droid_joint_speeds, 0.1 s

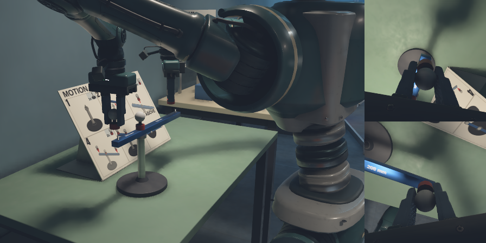R joints 94 30 -92 91 -87 90 -163, 493 -116 230, 0 0 -100, 69 -72 0, 27. L joints 123 39 -127 110 110 -68 164, 429 181 233, 0 0 -100, 97 25 0, 27. Torso joints 445. Base. Camera -262 786 507, 59 -75 -29, -79 -62 0

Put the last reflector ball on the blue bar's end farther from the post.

[0.01, 0.02, 0.00, 0.03, 0.00, 0.01, 0.01, 0.84, 0.00, 0.00, 0.00, 0.00, 0.00, 0.00, 0.00, 0.84, 0.000, 0.000, 0.000, 0.00]
